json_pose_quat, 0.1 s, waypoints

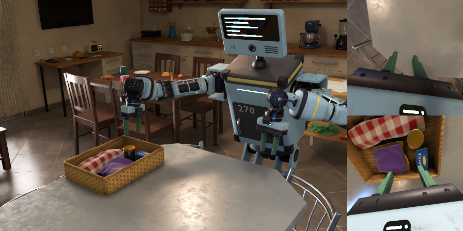R 654 -338 1082, 13 -1 -99, -99 -2 -13, 66. L 508 255 1083, 17 -4 -98, -16 -99 1, 39. Base. Camera 1773 805 1685, -74 -59 -32, -62 79 -3
{"right": {"position": [0.654, -0.338, 1.082], "rotation": [0.043, -0.712, 0.699, -0.050], "gripper": 0.066}, "left": {"position": [0.508, 0.255, 1.083], "rotation": [0.012, 0.993, -0.080, 0.088], "gripper": 0.039}, "base": [0.000, 0.000, 0.000]}

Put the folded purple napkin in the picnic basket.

{"done": true}
